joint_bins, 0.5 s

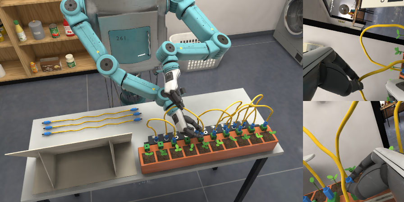R joints 59 -18 -82 39 -26 -34 162, 613 212 115, 40 81 -42, 90 -44 2, 0, tips 16 37 124, 16 60 125, 7 44 63. L joints 69 31 -68 115 8 -88 34, 572 130 258, 51 40 -76, -83 46 -32, 0, tips 16 -38 125, 17 -52 126, 6 -45 63. Torso joints 332. Base. Camera 1203 -108 987, -68 13 -72, 20 98 -1

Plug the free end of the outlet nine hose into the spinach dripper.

127 125 128 120 123 132 133 0 128 128 128 128 128 128 128 128 128 128 128 128 128 128 128 128 0 128 128 128 128 128 128 128 128 128 128 128 128 128
